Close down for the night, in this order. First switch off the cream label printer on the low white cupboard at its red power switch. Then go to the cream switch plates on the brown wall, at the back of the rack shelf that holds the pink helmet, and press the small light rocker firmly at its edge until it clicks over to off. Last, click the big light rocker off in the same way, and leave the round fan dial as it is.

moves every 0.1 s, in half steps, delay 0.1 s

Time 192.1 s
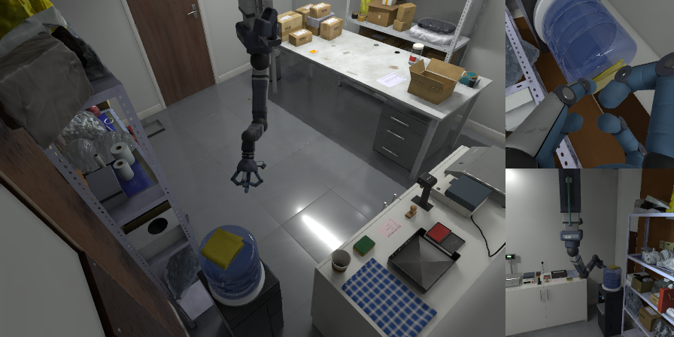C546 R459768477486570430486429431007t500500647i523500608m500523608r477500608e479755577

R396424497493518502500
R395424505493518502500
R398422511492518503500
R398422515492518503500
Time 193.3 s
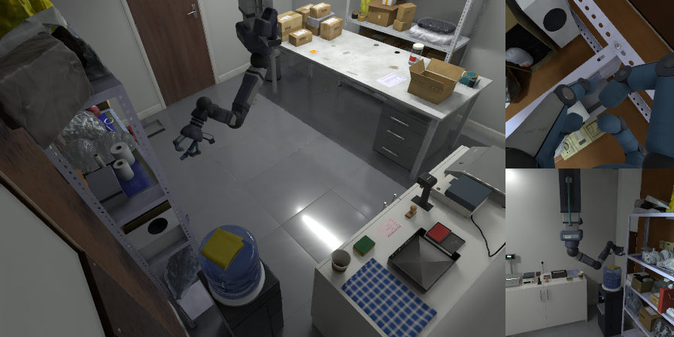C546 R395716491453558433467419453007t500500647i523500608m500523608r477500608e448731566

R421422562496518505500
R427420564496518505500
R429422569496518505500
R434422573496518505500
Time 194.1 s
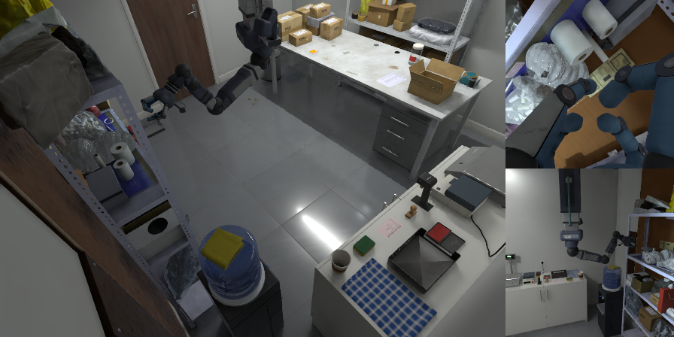C546 R365683520434550444462413468007t500500647i523500608m500523608r477500608e428712573

R487480523
R495494507
hold
hold
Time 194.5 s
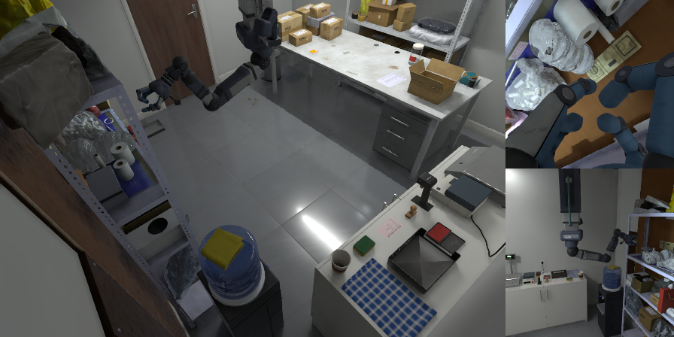C546 R362679524432549446462413470007t500500647i523500608m500523608r477500608e426710574

hold
B502494500
B506483500
B510470500
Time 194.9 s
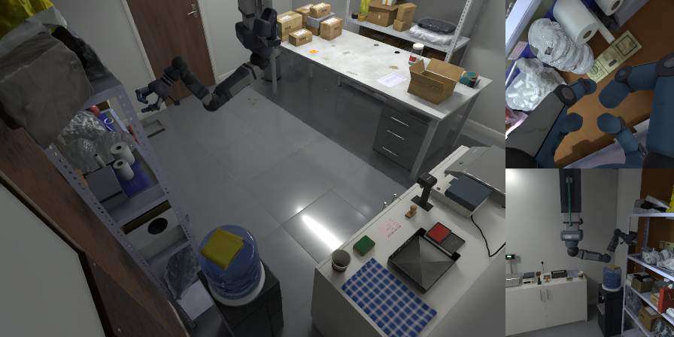C546 R358679521432549446462413470007t500500647i523500608m500523608r477500608e423710572

B514459500
B517451500
B519445500
B520441500
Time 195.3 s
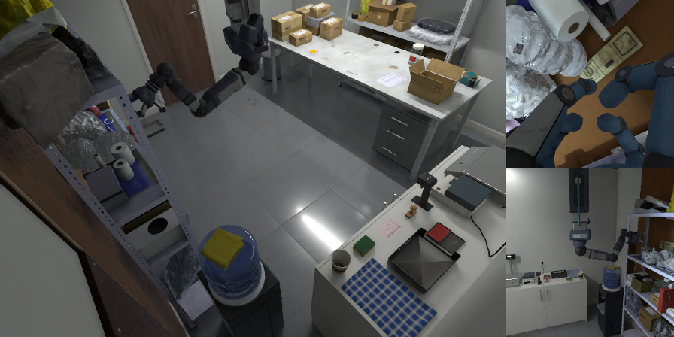C546 R340679507432549446462413470007t500500647i523500608m500523608r477500608e406710559

B520441499
B519443499
B517448500
B515456500
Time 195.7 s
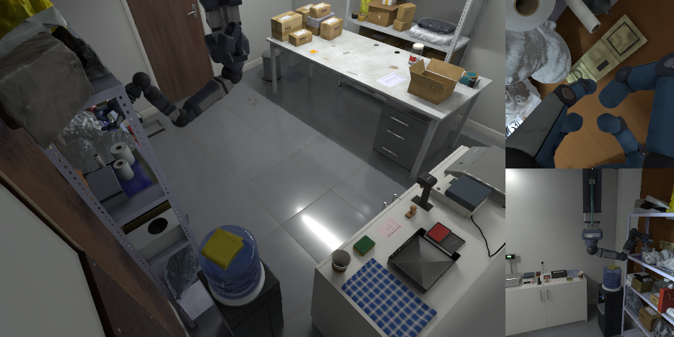C546 R321679493431549446462413470007t500500647i523500608m500523608r477500608e385710543

B511466500
B508477500
B504489500
hold
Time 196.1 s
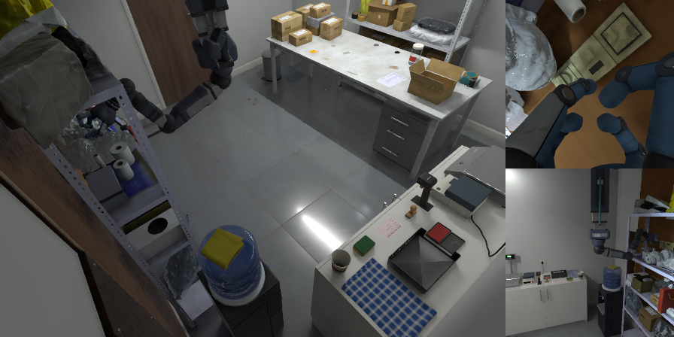C546 R312679485431549446462413470007t500500647i523500608m500523608r477500608e376710535

hold
hold
hold
hold
R483512494
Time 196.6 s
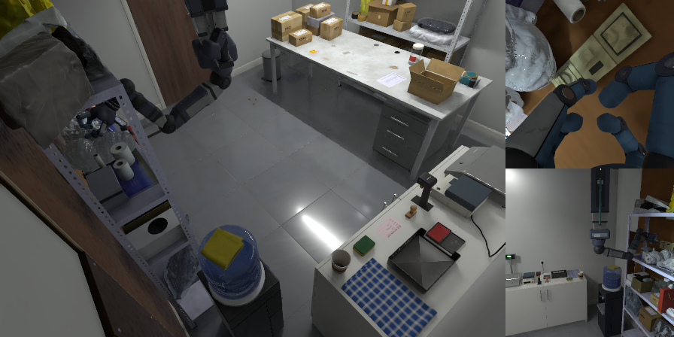C546 R313679486432549446462413470007t500500647i523500608m500523608r477500608e376710536

R465524485501502498500
R449532476503502497500
R438534472503502497500
R437534470503502497500
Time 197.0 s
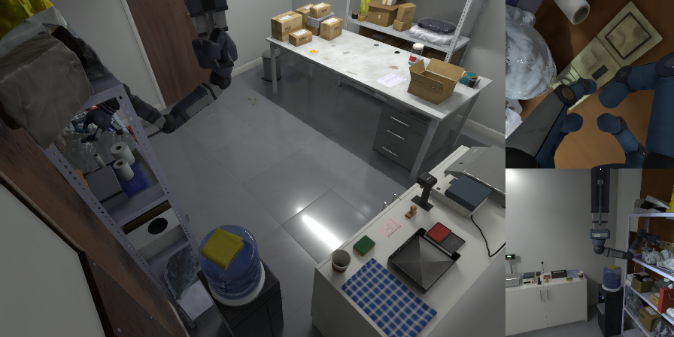C546 R304684482432551447460414469007t500500647i523500608m500523608r477500608e375708536

R439530468503502497500
R447522471501504496500
R454514474501502498500
R462508477
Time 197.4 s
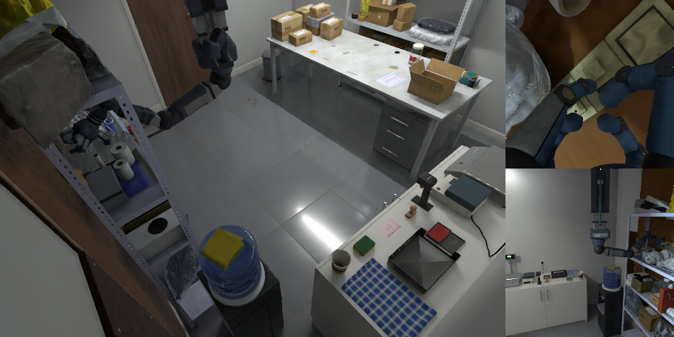C546 R292690475432554450456416468007t500500647i523500608m500523608r477500608e374701535

R471504480500500500500
R482500487
R487498489
R488500491500500500500
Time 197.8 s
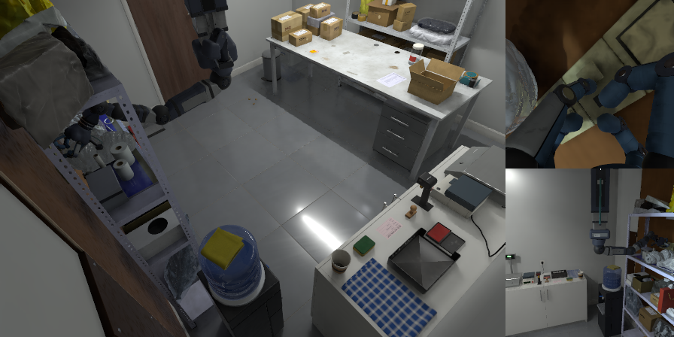C546 R286691471432554450456416468007t500500647i523500608m500523608r477500608e373694535

R492500493
Rt500499500
hold
hold
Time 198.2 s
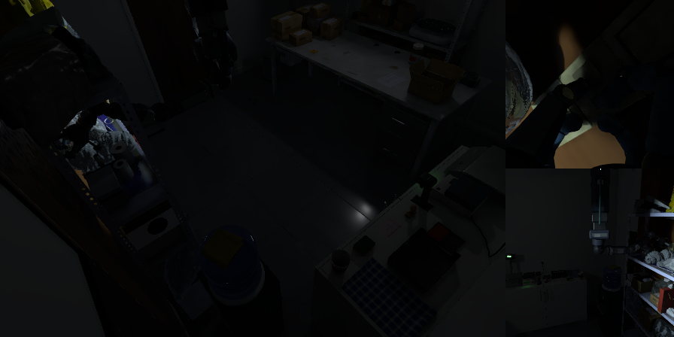C546 R285691471433555450456416467008t500499647i523500608m500523608r477500608e372693535

R518496498500498500500
R540492496500494500500t500501500
R553488479500492500500
R553480460500490500500
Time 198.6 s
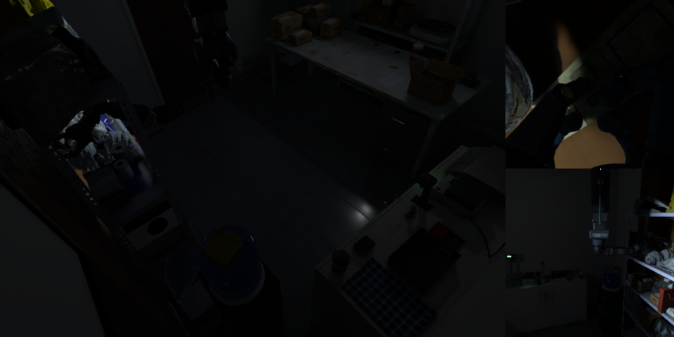C546 R292689469434555448457416466007t500500647i523500608m500523608r477500608e374697534

R548476446500490500500
R532480448500492500500
R516486453500494500500
R503490463500496500500
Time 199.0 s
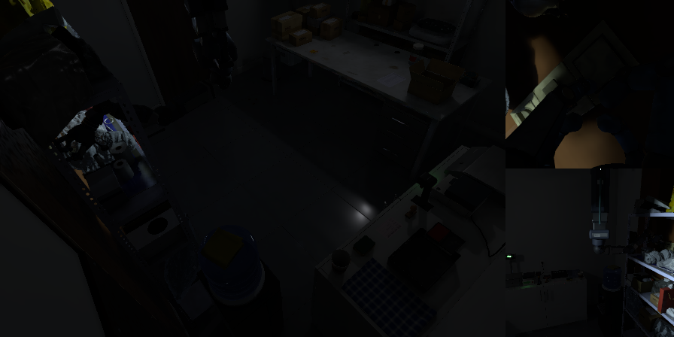C546 R299685458438555444460416463007t500500646i523500608m500523608r477500608e378692529

R492494476
R489498485
R488500491
R491500495
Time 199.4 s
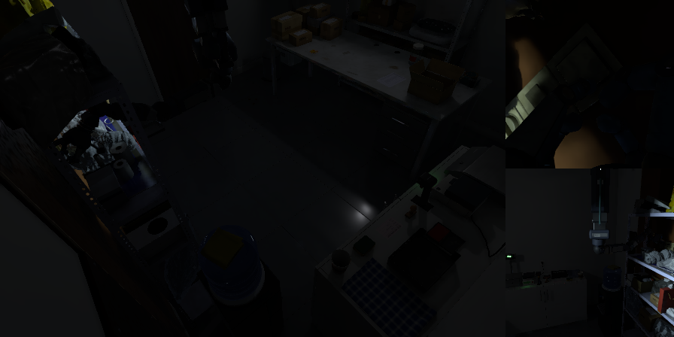C546 R298685454438555443460416463007t500500646i523500608m500523608r477500608e378685528

R495498496
R495500496
hold
hold
R514498514497500503500
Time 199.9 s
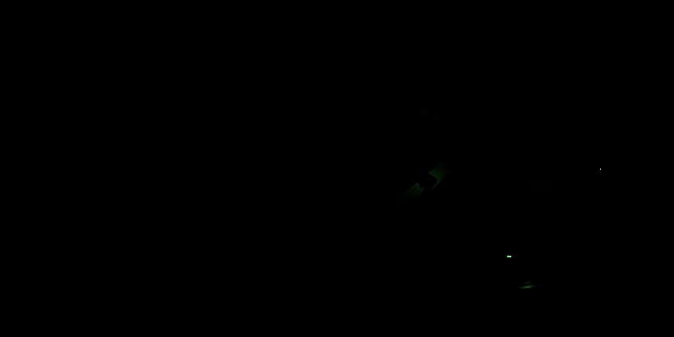C546 R298684454438554443460416463007t500500647i523500608m500523608r477500608e378684528

R535494532495500507500
R556496551493500506500
R567492560493500508500
R573496568493500508500
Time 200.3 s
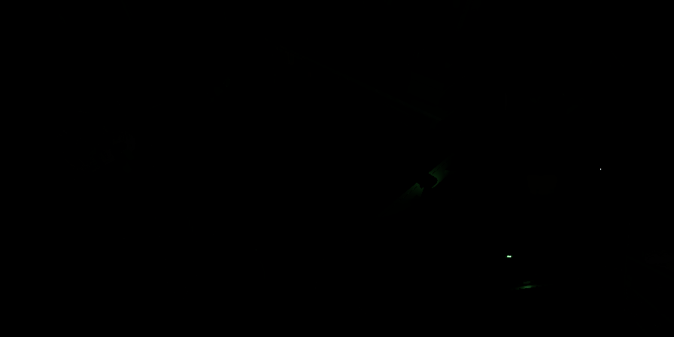C546 R310682466435548441465412468007t500500646i523500608m500523608r477500608e380704529

R574496571493500508500
R576498565493500508500
R573498566493500508500
R570498563493500508500
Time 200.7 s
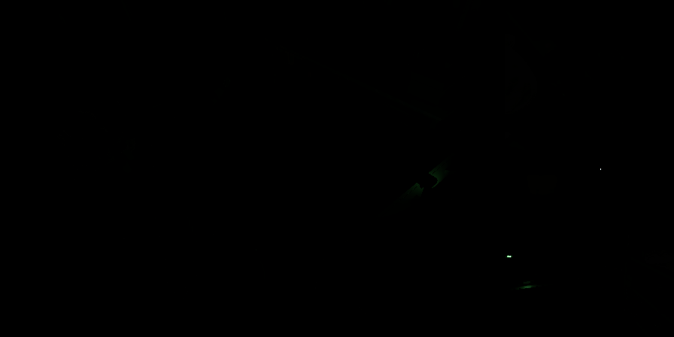C546 R324681478433540438470408473007t500500646i523500608m500523608r477500608e383719533

R564498558493500508500
R551500547496500505500
R537500533499500504500
R520500516499500502500
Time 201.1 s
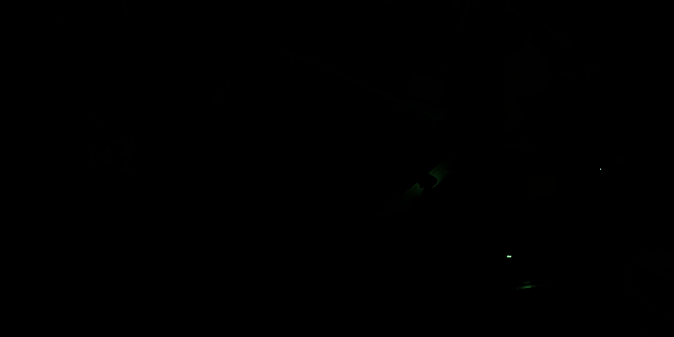C546 R335681488431534437475406477007t500500646i523500608m500523608r477500608e385725535

hold
R502500501
hold
hold
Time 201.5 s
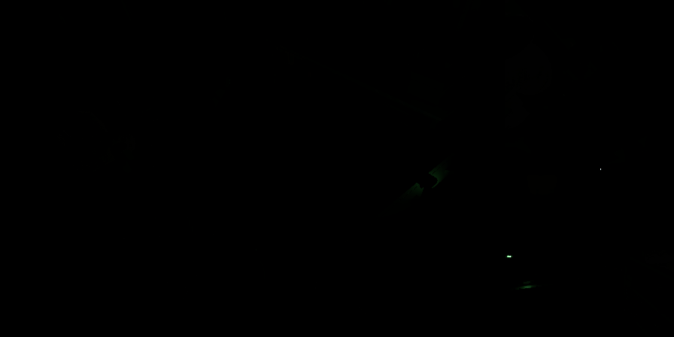C546 R336681489431534436475406477007t500500646i523500608m500523608r477500608e385726535

hold
hold
hold
hold
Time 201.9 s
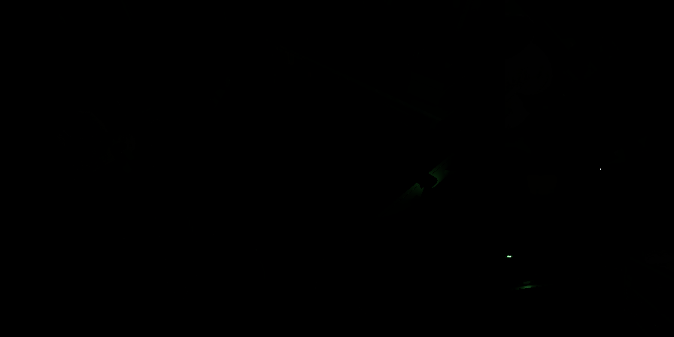C546 R336681489431534437475406477007t500500646i523500608m500523608r477500608e385726535

done
